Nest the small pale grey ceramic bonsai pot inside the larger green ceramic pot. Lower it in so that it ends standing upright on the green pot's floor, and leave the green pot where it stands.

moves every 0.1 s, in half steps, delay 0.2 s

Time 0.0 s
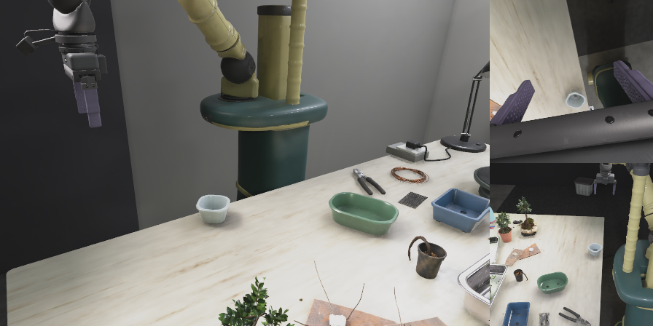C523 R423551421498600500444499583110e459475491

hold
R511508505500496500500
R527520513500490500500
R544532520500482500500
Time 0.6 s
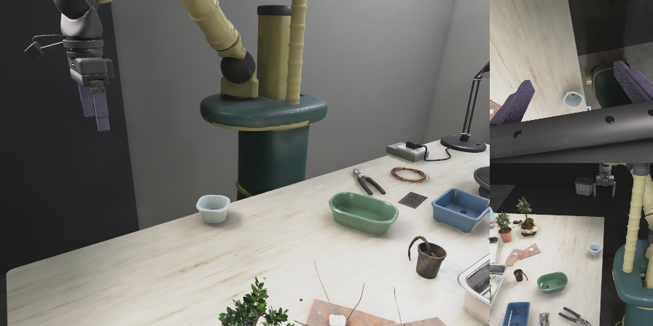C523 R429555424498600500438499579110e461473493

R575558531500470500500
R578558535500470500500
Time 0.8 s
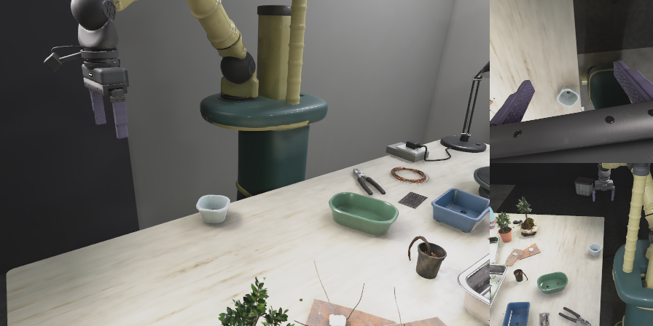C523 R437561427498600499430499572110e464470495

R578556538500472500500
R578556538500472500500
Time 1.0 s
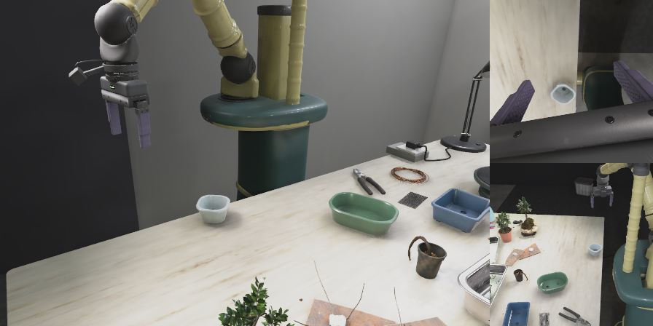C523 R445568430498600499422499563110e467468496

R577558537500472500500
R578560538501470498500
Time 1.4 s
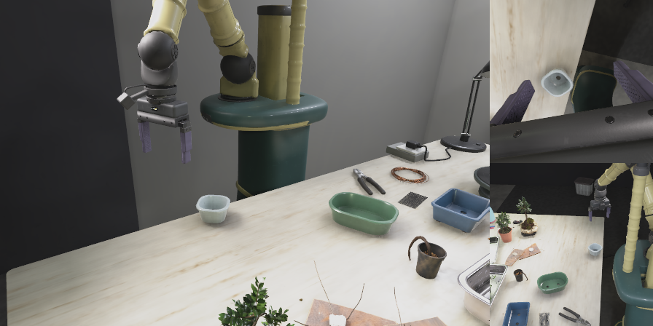C523 R463581438499600499410499545110e472466495

R570572532500472500500
R564572531500472500500
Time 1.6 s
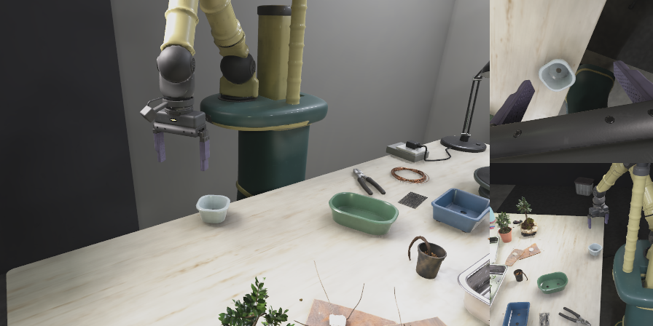C523 R471588442499600499406499535110e474467493

R553572526500472500500
R539560517500474500500
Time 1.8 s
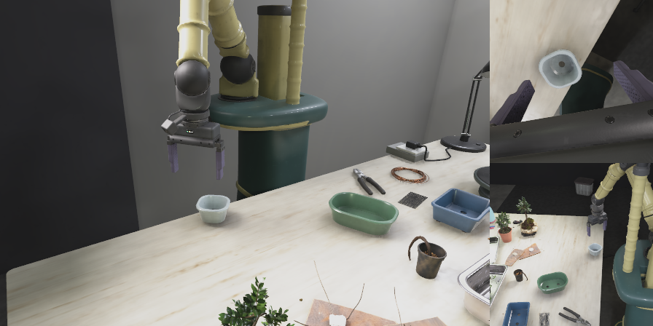C523 R478596446499600499403499524110e477470489

R528546512500480500500
R514526507500488500500
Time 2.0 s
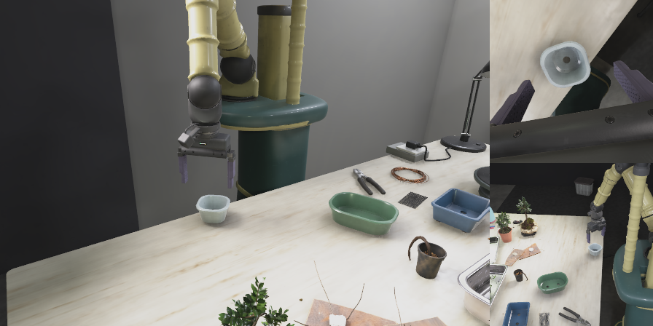C523 R483603447499600499401499514110e479474485

R505510503
hold
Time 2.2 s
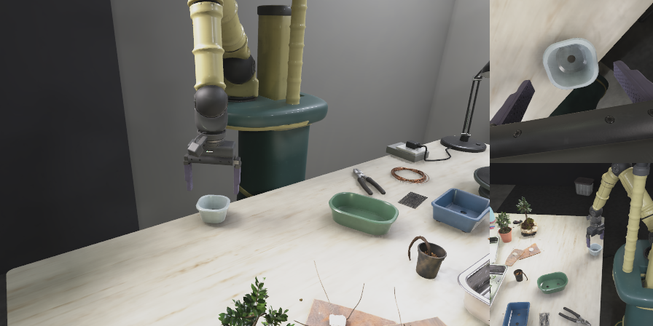C523 R485606448499600499400499509110e481476482

hold
R500516500
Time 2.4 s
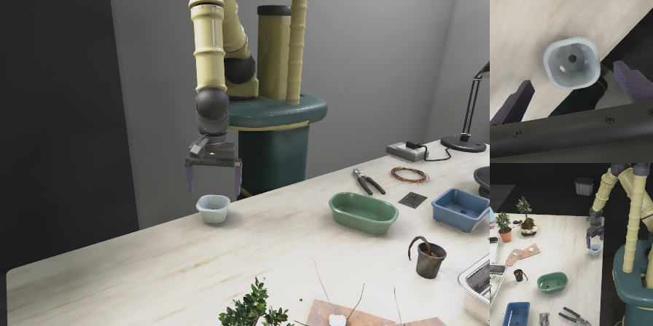C523 R485607448499600499400499509110e481476482

R498534499500498500500
R498548499
R498550499
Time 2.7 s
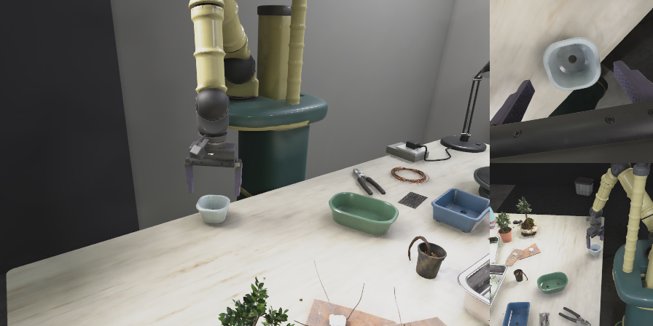C523 R485609449499600499400499509110e481479480

R500542500
R500528500
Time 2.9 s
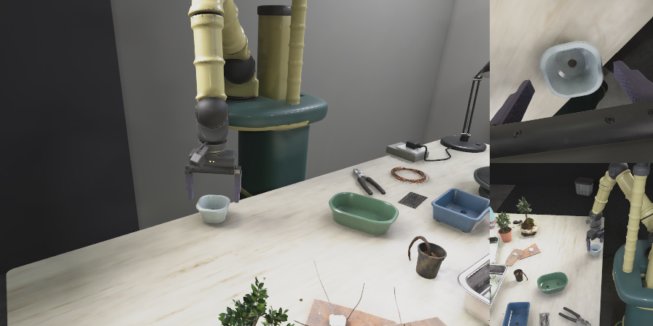C523 R485615448499600499400499508110e481483477

R500514500
hold
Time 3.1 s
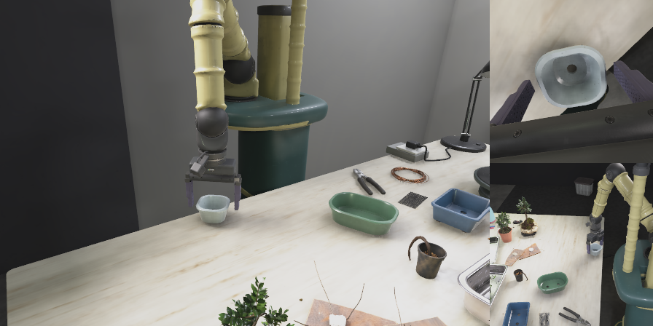C523 R485619448499600499400499508110e482486474

hold
R502498501500500500465
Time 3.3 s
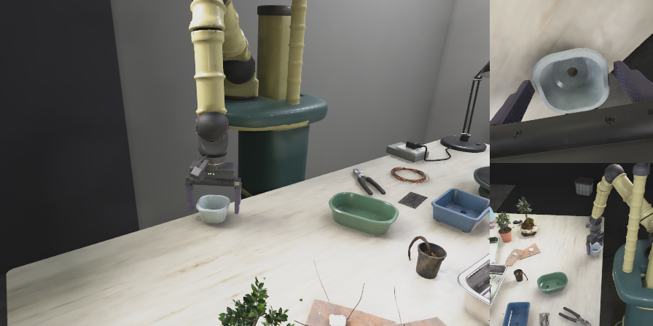C523 R485620448499600499400499508110e482486474

R500500500
R498500499
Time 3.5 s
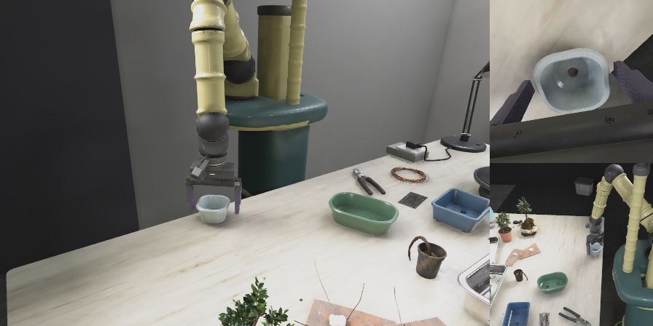C523 R485620448499600499400499508110e482486474

hold
hold
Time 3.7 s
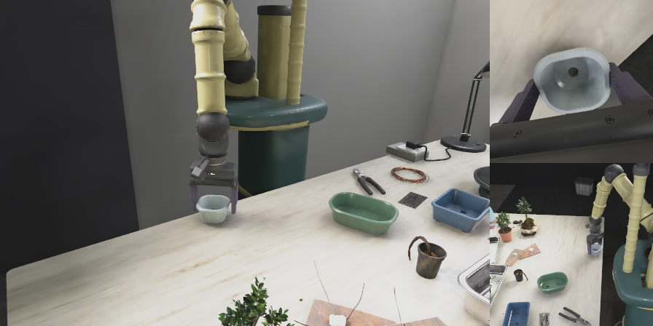C523 R485620448499600499400499508080e482486474

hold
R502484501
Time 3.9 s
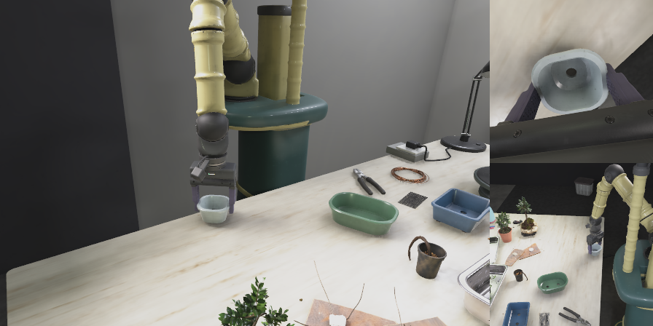C523 R485620448499600499400499508080e482486474

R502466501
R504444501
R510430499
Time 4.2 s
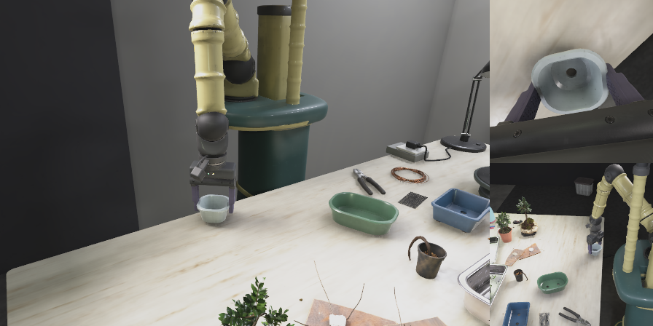C523 R485618448499600499400499508080e482483476

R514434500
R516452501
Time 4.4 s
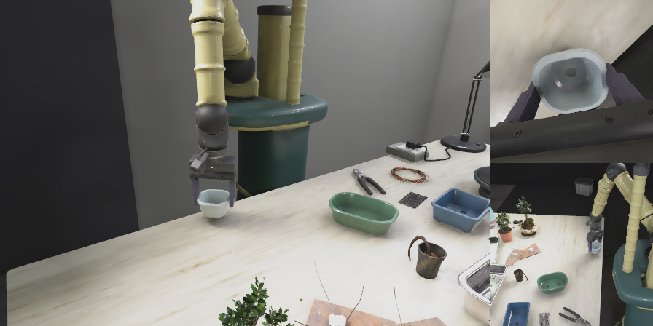C523 R485611448499600498400499508082e482478480

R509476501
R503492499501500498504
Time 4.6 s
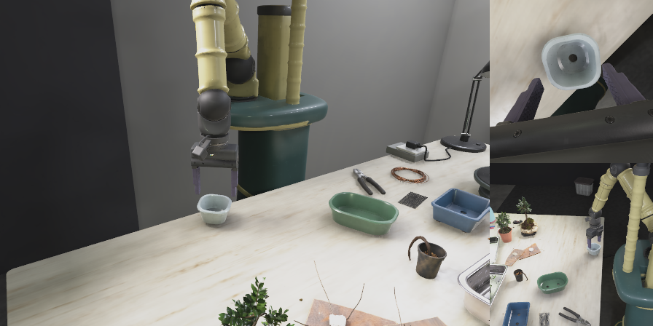C523 R487605448499600498400499508082e482474484

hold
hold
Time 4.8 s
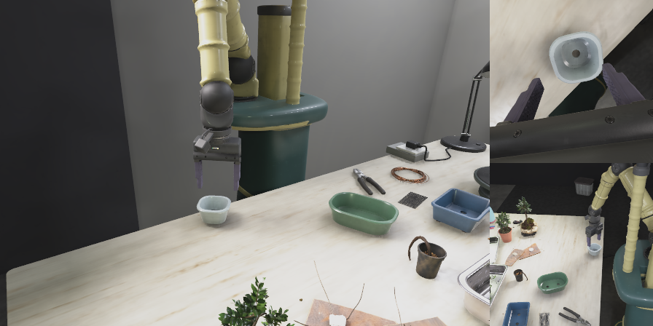C523 R488603448499600499400499508082e482473485

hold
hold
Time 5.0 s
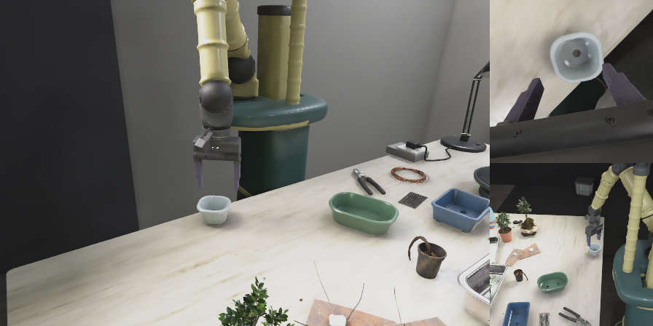C523 R488603448500600499400500508082e482473484

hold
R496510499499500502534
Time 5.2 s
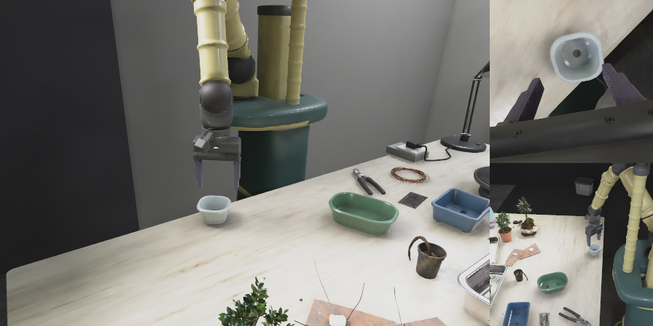C523 R488603448500600499400500508076e482473484

R491522499
R487536498
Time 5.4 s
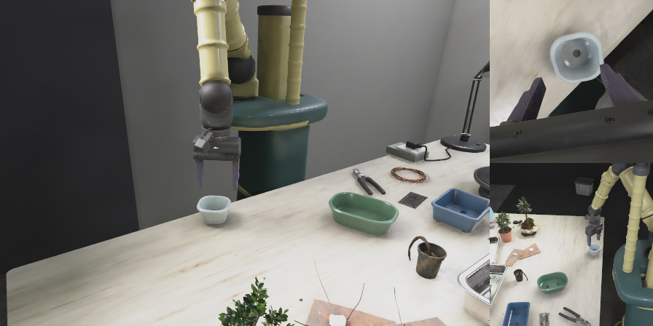C523 R488603448500600499400500508076e482474484

R487548498
R491552499
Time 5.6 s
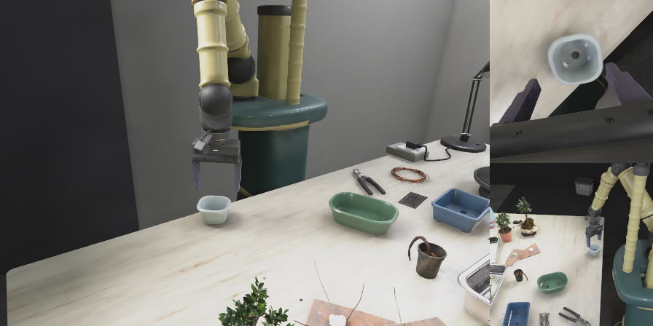C523 R486606448499600498400499508110e482476482

R496552499
R500542500
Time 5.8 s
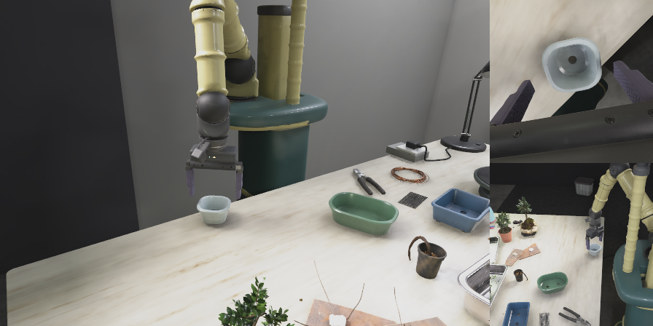C523 R485612448499600499400499508110e481481478

R500530500
R500514500
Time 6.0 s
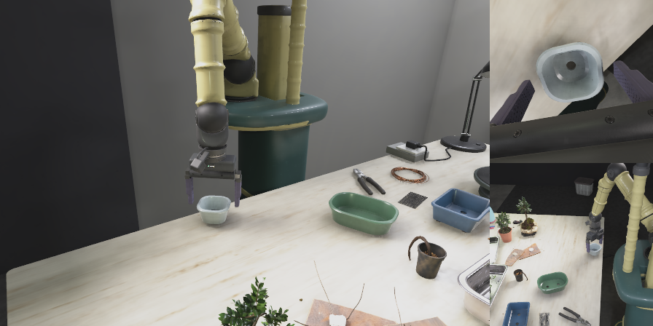C523 R485617448499600499400499508110e482485475

R500504500
hold
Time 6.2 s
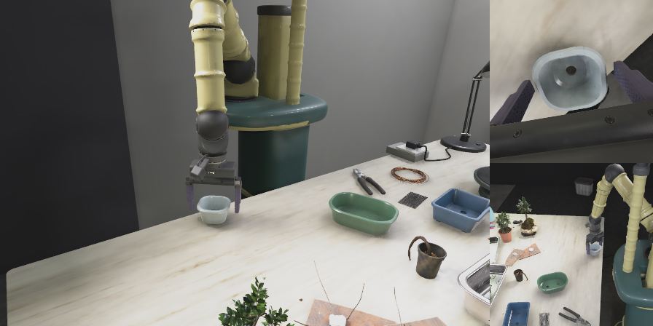C523 R485620448499600499400499508110e482486474

R502500501500500500466
hold
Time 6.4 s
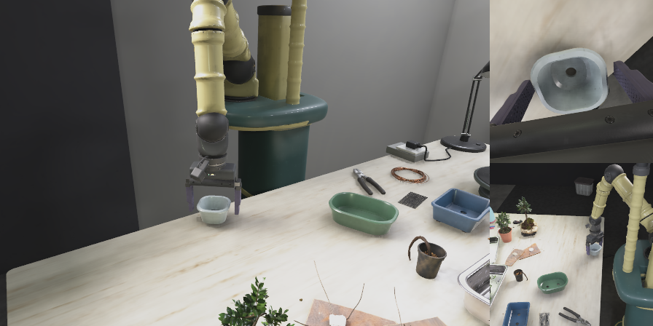C523 R485620447499600498400499508110e482486474

R500498500
hold
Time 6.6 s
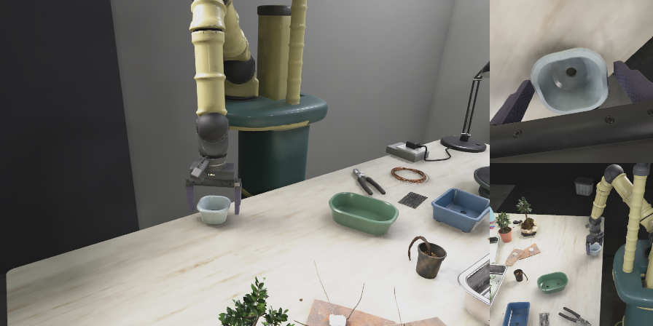C523 R485620447499600498400499508099e482486474

hold
hold
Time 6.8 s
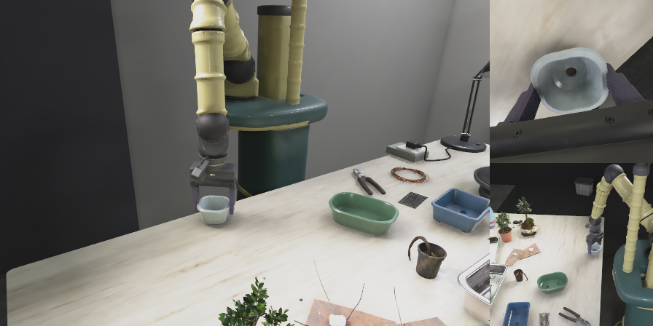C523 R485620447499600498400499508080e482486474

R500498500500500500495
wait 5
R500496500
hold
hold
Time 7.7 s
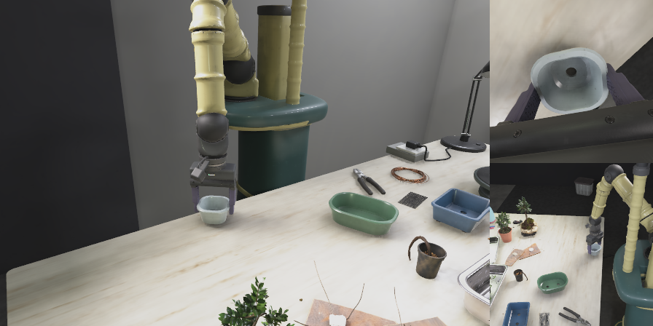C523 R485620447499600499400499508080e482486474

hold
R502482501
R502462501
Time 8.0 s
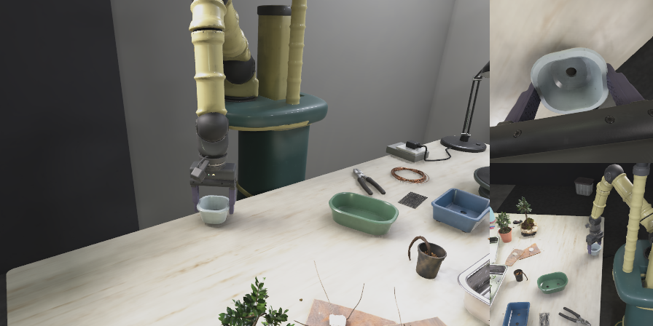C523 R485620447499600499400499508080e482486474

R504442501
R509430501
